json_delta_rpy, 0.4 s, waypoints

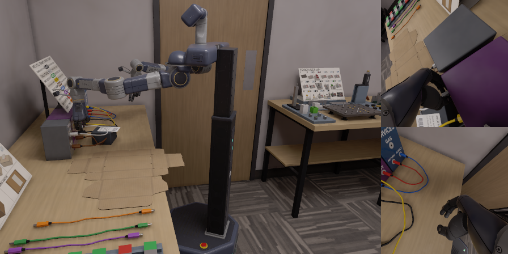R 539 -119 180, 8 39 -92, 32 -88 -34, 24, tips 14 27 125, 24 66 125, 7 66 125, -10 40 66, -21 39 60. L 611 313 125, 20 -38 -91, 51 -75 42, 10, tips 14 -32 125, 24 -58 126, 6 -58 126, -10 -43 56, -22 -42 51. Base. Camera -380 1504 667, 27 -90 -35, -95 -30 2

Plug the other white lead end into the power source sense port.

{"right": {"position": {"x": -0.3, "y": -0.2, "z": 0.1}, "thumb": {"thumb_x": 0.2, "thumb_y": -0.3, "thumb_z": 0.0}, "index": {"index_x": 0.5, "index_y": 0.3, "index_z": 0.1}, "middle": {"middle_x": 0.4, "middle_y": 0.4, "middle_z": 0.0}, "ring": {"ring_x": 0.0, "ring_y": 0.0, "ring_z": -0.1}, "little": {"little_x": 0.2, "little_y": -0.1, "little_z": 0.1}}, "left": {"position": {"x": 3.9, "y": 2.3, "z": 0.4}, "rotation": {"roll": 0.0, "pitch": -0.1, "yaw": 0.0}, "grip": 0.00, "thumb": {"thumb_x": 4.0, "thumb_y": -25.0, "thumb_z": -9.0}, "index": {"index_x": -2.6, "index_y": 11.2, "index_z": -4.4}, "middle": {"middle_x": -0.4, "middle_y": 10.5, "middle_z": -5.0}, "ring": {"ring_x": -0.1, "ring_y": -0.3, "ring_z": -0.2}, "little": {"little_x": 0.7, "little_y": 0.9, "little_z": 0.7}}, "base": {"forward": 0.0, "left": -0.1, "turn_left": 0.0}}
